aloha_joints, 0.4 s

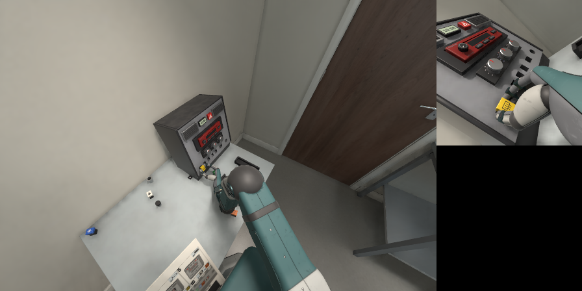R joints -67 66 109 -85 91, 276 592 96, -24 97 3, 97 24 -1, 19, tips 16 30 124, 22 64 125, 4 64 125. Torso joints 598. Base. Head 42 48. Camera -1 226 789, 50 45 -74, 67 -74 0
[-1.168, 1.147, 1.899, -1.492, 1.596, 0.19, 0.016, 0.030, 0.124, 0.022, 0.064, 0.125, 0.004, 0.064, 0.125, 0.598, 0.000, 0.000, 0.000, 0.738, 0.837]

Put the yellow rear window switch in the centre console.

[-1.172, 1.182, 1.860, -1.515, 1.618, 0.04, 0.018, 0.051, 0.117, 0.020, 0.049, 0.120, 0.005, 0.058, 0.123, 0.598, 0.000, 0.000, 0.000, 0.738, 0.837]
